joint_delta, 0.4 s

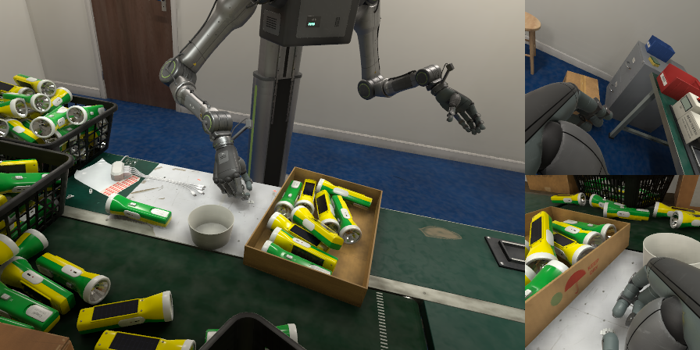R joints -15 40 103 30 -38 60, 493 -510 26, 35 41 -84, 77 -64 0, 10, tips 20 36 128, 21 77 130, 7 52 88, -12 48 78, -25 47 71. L joints 4 17 119 3 -64 97, 645 327 195, 70 -52 -49, -49 -85 19, 114, tips 18 13 147, 25 -124 148, 5 -124 149, -15 -125 145, -33 -123 122. Torso joints 801. Camera 1195 -975 636, -68 49 -54, 53 84 9

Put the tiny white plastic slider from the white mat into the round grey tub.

R513488478508501480501t500499500i500498500m500500501r500500500l500500500
